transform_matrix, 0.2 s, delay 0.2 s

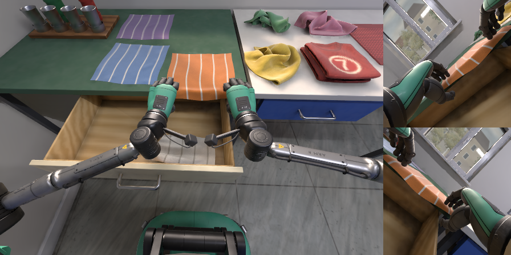R 553 -104 774, 71 0 -71, 70 17 70, 42, tips 15 19 124, 21 75 126, 4 75 125, -12 76 122, -28 77 109. L 551 84 775, 71 0 -70, -69 17 -70, 42, tips 15 -19 124, 21 -75 125, 4 -75 125, -12 -76 121, -28 -78 109. Base. Camera 198 3 1152, 52 3 -85, 4 -100 -1
right matrix: -0.124 0.697 0.706 0.553 0.985 0.171 0.004 -0.104 -0.117 0.697 -0.708 0.774; gripper: 0.042; thumb: 0.015 0.019 0.124; index: 0.021 0.075 0.126; middle: 0.004 0.075 0.125; ring: -0.012 0.076 0.122; little: -0.028 0.077 0.109
left matrix: -0.122 -0.694 0.710 0.551 -0.986 0.169 -0.004 0.084 -0.117 -0.700 -0.704 0.775; gripper: 0.042; thumb: 0.015 -0.019 0.124; index: 0.021 -0.075 0.125; middle: 0.004 -0.075 0.125; ring: -0.012 -0.076 0.121; little: -0.028 -0.078 0.109
base: 0.000 0.000 0.000

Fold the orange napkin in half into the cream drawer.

right matrix: -0.124 0.697 0.706 0.552 0.985 0.171 0.004 -0.104 -0.118 0.697 -0.708 0.772; little: -0.028 0.078 0.109
left matrix: -0.122 -0.693 0.710 0.551 -0.986 0.170 -0.004 0.084 -0.118 -0.700 -0.704 0.772; thumb: 0.015 -0.018 0.124; ring: -0.012 -0.075 0.121
